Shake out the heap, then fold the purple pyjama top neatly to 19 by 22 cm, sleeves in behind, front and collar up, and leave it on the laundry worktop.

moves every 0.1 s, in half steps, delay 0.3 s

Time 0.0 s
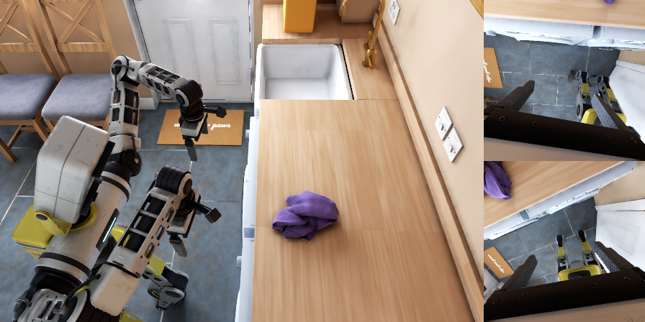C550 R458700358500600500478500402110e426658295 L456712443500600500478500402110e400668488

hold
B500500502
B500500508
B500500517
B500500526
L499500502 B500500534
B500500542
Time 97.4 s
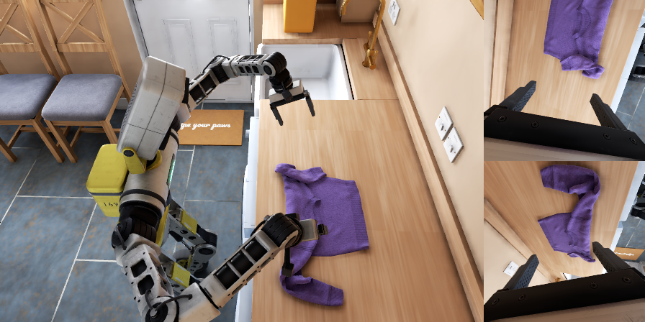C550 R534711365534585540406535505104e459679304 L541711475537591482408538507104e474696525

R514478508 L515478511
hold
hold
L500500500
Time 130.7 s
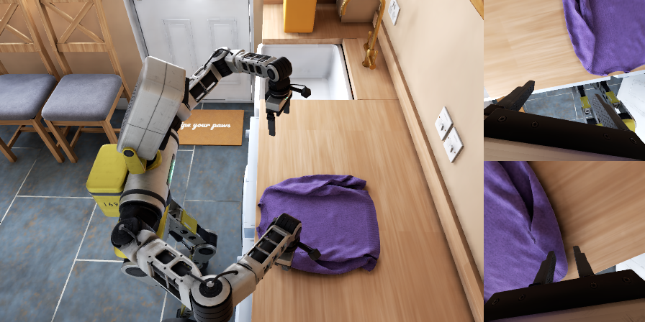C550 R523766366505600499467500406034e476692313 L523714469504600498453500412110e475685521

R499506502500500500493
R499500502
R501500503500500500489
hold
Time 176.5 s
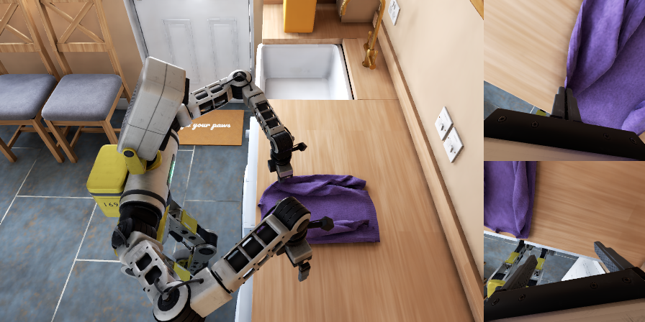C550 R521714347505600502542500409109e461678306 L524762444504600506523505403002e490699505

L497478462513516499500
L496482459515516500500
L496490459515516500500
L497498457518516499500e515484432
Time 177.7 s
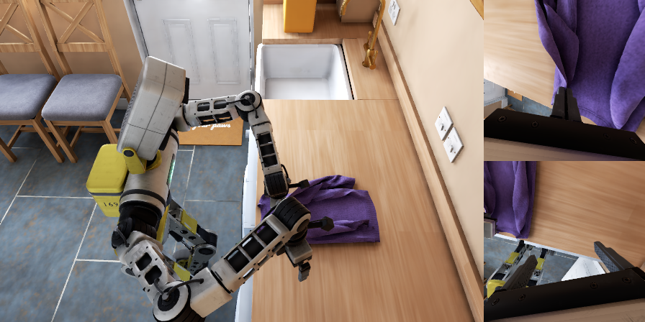C550 R521714347505600502542500409109e461678305 L522761422514590541489543410002e498695467

L499514497
hold
L500500500
hold
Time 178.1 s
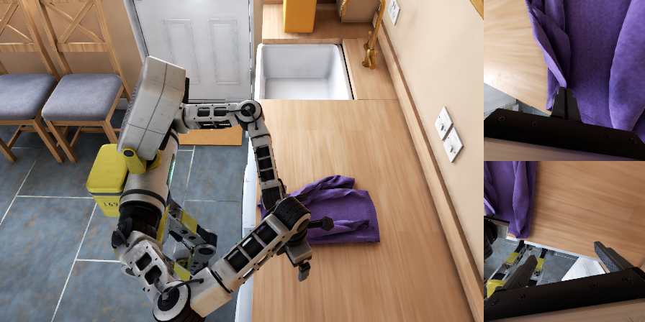C550 R521714347505600502542500409109e461678305 L522766420519586547485550415002e498698462

hold
L503504497
L503508497500500500508
hold
L501502498
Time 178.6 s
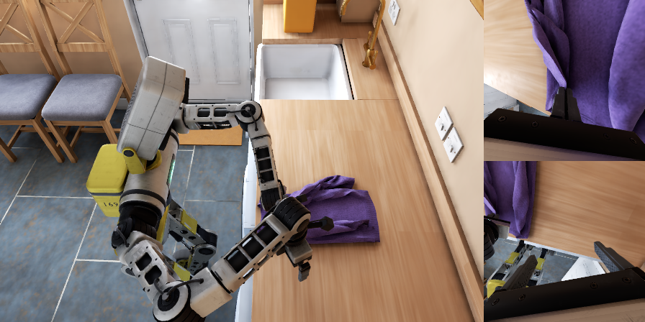C550 R521714347505600502542500409109e461678305 L523767420519586547485550415002e498698462

hold
L500500500500500500510
hold
L500498500500500500505
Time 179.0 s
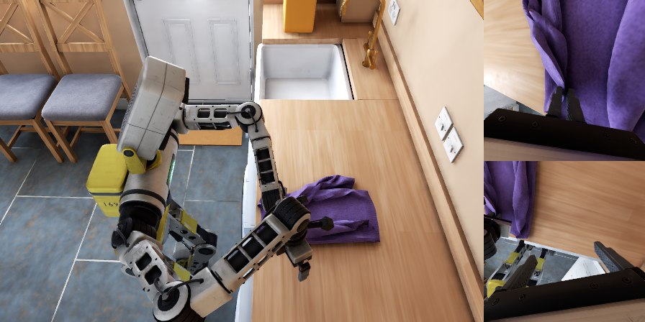C550 R521714347505600502542500409109e461678305 L523767419519586547485550415010e498699461

L500486491
L499472482500500500505
L499456478
L501446483499500502516
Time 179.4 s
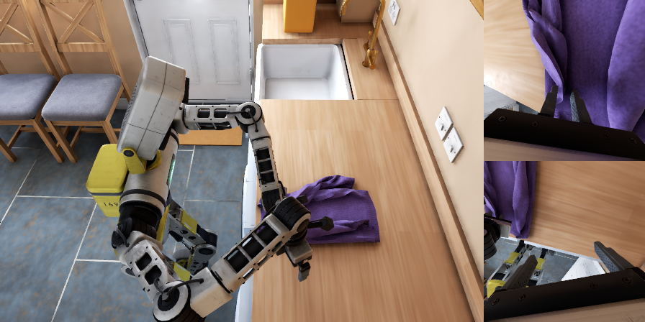C550 R521714347505600502542500409109e461678305 L523766419519586547485550415025e498698461

L508442497488500503500e497466521
L518442514477500507517e500466555
L531440534472500509500e499472576
L543440546469498510517e496478582
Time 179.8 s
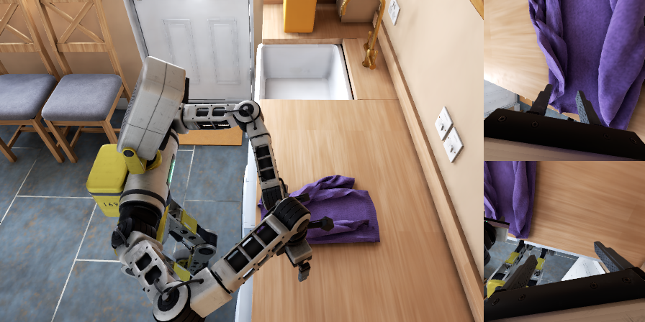C550 R521714347505600502542500409109e461678305 L523755415518588544484547413046e497693460

L549444548469498510500
L549452546472498509510
L550462544478496505500
L552468541482494501510
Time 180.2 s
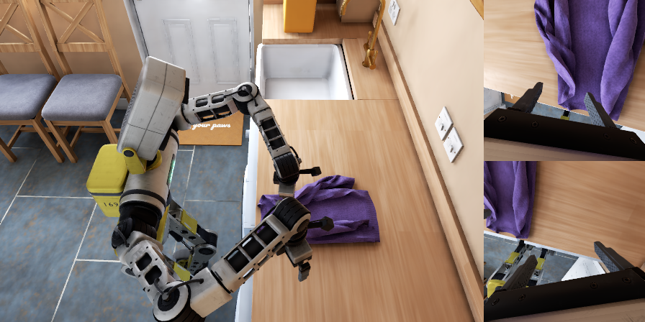C550 R521714347505600502542500409109e461678305 L530744423511596526482528405080e497689473

L552474536485494500500
L552478534485494500510
L548482530485494500500
L538486523487494501500
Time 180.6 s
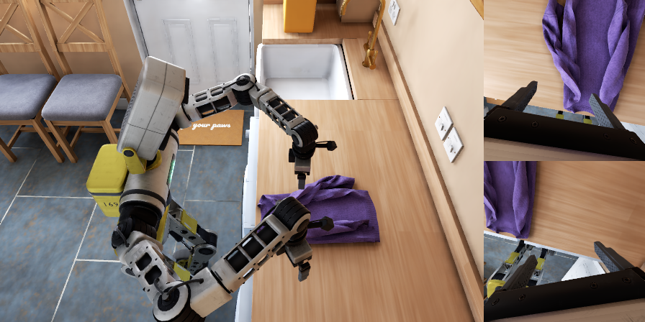C550 R521714347505600502542500409109e461678305 L541736432507599510485511402100e495688484

L520490513
L506496505498498499500
hold
hold
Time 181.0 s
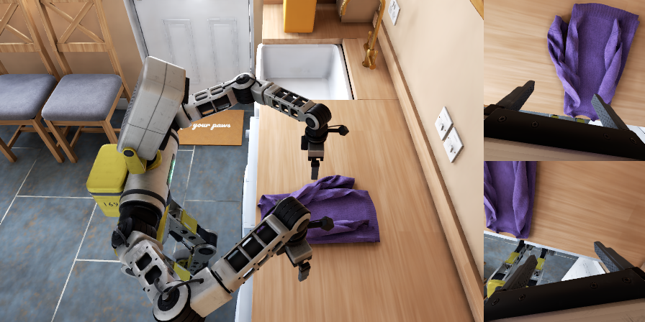C550 R521714347505600502542500409109e461678305 L551732438506600500489500401110e495689487

L527514499499500488483
L554528498497500477467
L567536497497500472500e503512497
L573538498497500472483
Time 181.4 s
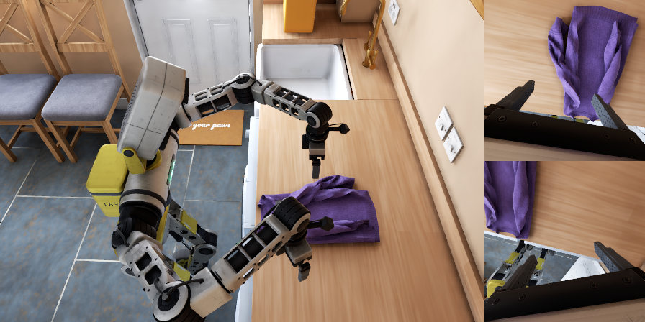C550 R521714347505600502542500409109e461678305 L553733438510599499489500401101e495690487

L573540498497500472500
L569542498497500472494
L563540497499500473500
L558540498498500475494
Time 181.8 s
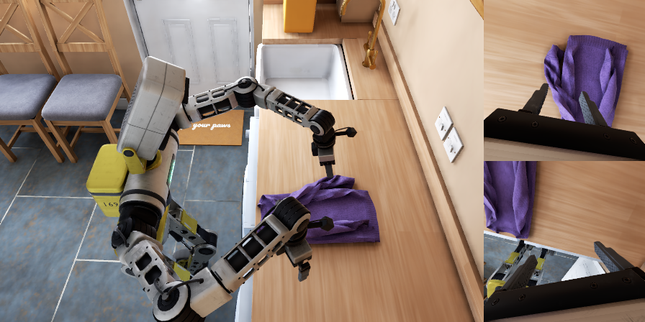C550 R521714347505600502542500409109e461678305 L566740437527596497489500401060e496692486

L554540496497500477500
L552542497496500479494
L547540497496500479500
L543538497499500478494
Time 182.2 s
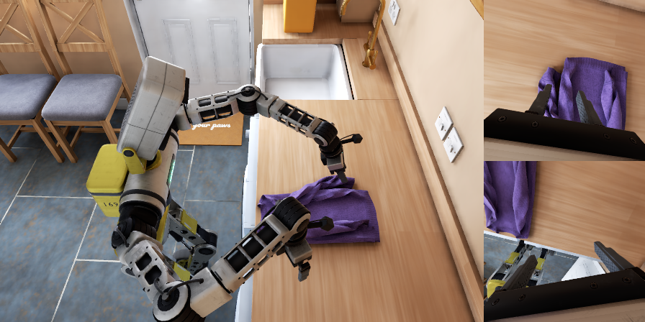C550 R521714347505600502542500409109e461678305 L581750437546589495489500401048e498701483

L538532497499500478500
L532526497497500481500
L520514500497500488500
hold
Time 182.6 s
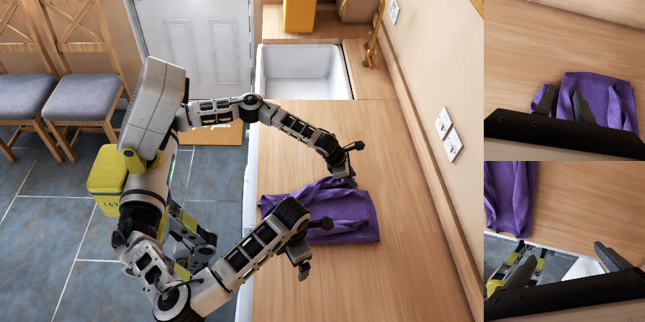C550 R521714347505600502542500409109e461678305 L589757436558581494489501401036e498706481

L500498500
hold
L502502501
L507514499
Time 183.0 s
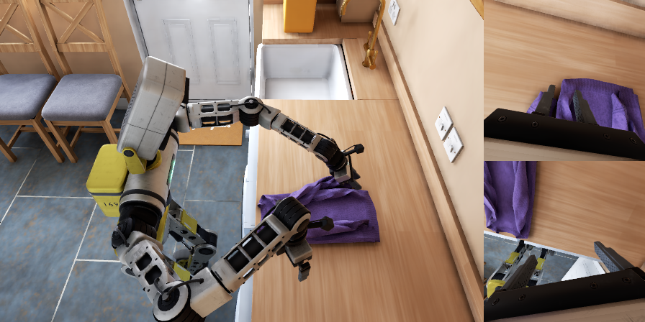C550 R521714347505600502542500409109e461678305 L593760436564577493489500401036e498709480

L514528498
L516536498
L516536498
L516534498
L516530498
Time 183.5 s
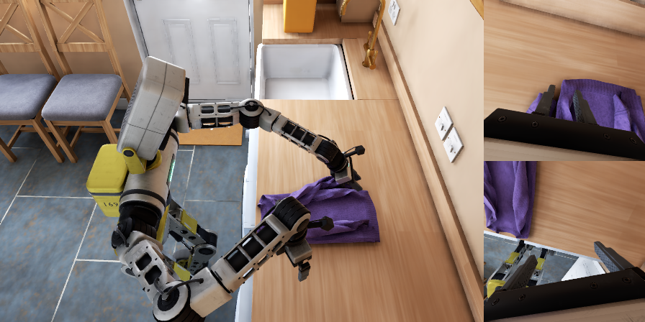C550 R521714347505600502542500409109e461678305 L594762436563577493489500401036e499711478

L509520500
hold
L502500501
hold
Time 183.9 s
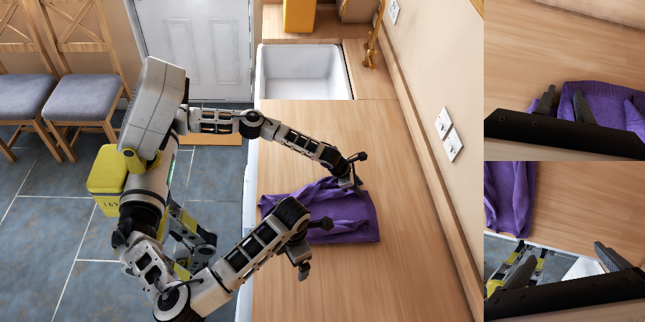C550 R521714347505600502542500409109e461678305 L598770436563577493489500401036e498716470

hold
L500500500500500500491
hold
L500500500500500500491
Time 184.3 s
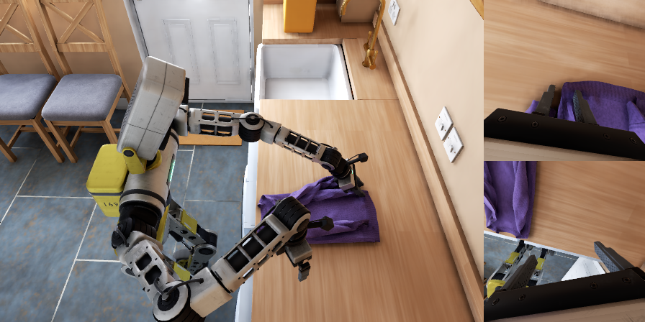C550 R521714347505600502542500409109e461678305 L598771436564577493489500401036e498717469

hold
L500500500501500498491
hold
L501500498
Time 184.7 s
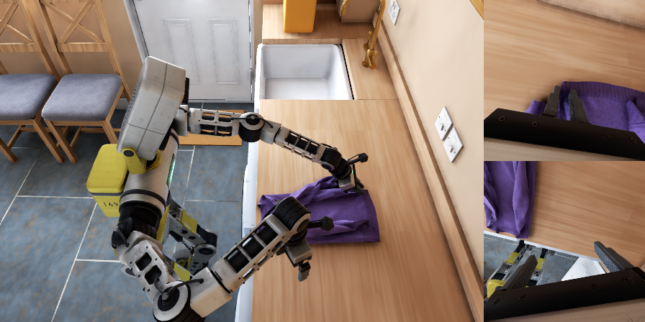C550 R521714347505600502542500409109e461678305 L598771435564577493489500401018e498717469

hold
hold
hold
L498500499499500502495
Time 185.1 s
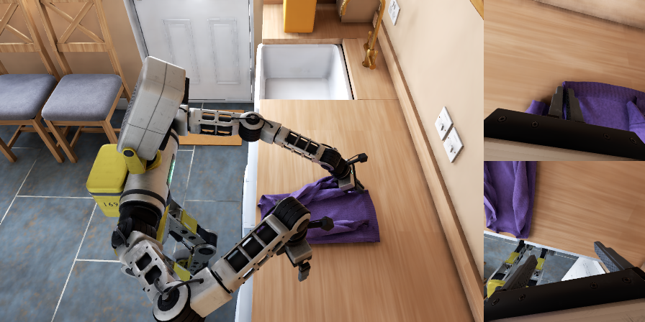C550 R521714347505600502542500409109e461678305 L598771435564576493489500401008e498717469

hold
hold
hold
hold
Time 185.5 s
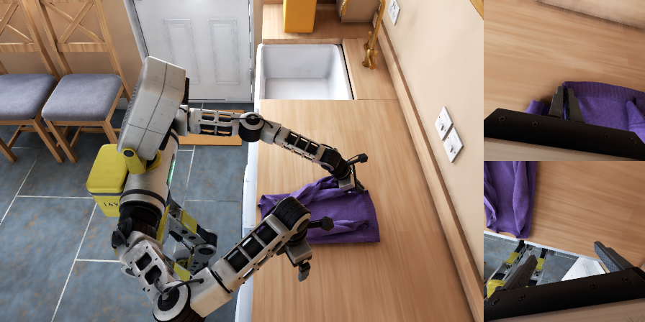C550 R521714347505600502542500409109e461678305 L598771435564577493489500401002e498717469

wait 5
L502486496501502498500
L502470495500504496500
L505460494500504496500e502474510
L505462489500504496500
L505466480500508496500
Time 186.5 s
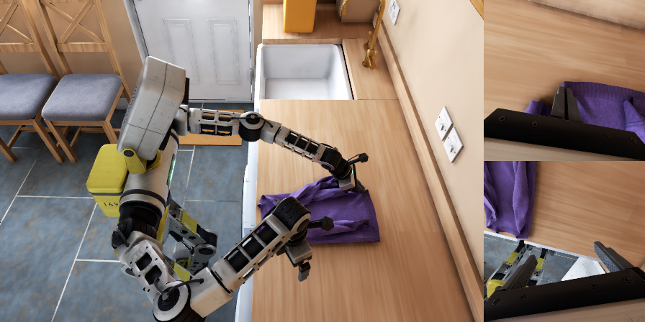C550 R521714347505600502542500409109e461678305 L598768434565576492488500401002e498716470

L503472473500510496500
L502476466498512495500
L502484461498512495500
L501498459498512495500
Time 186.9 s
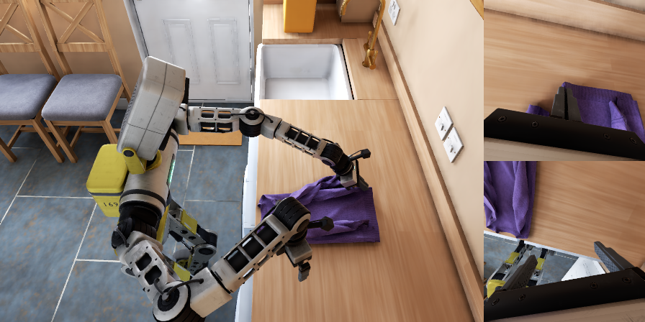C550 R521714347505600502542500409109e461678305 L599760431567574488482500402002e499712470

L501512459499512493500
L500522461499512493500
L499524467499510493500
L499524473498506495500
